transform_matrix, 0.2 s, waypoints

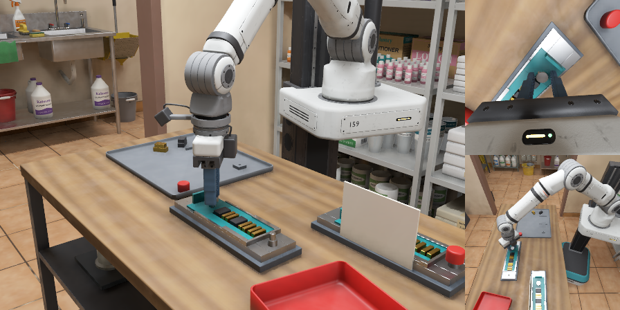R 462 -522 936, 0 0 -100, -90 43 0, 29. Base. Camera 1273 -756 1316, -89 30 -34, 32 95 0
matrix: -0.429 -0.903 -0.005 0.462 -0.903 0.429 0.001 -0.522 0.001 0.005 -1.000 0.936; gripper: 0.029
base: 0.000 0.000 0.000

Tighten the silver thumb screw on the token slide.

matrix: 0.071 -0.997 -0.005 0.462 -0.997 -0.071 -0.002 -0.522 0.001 0.005 -1.000 0.937
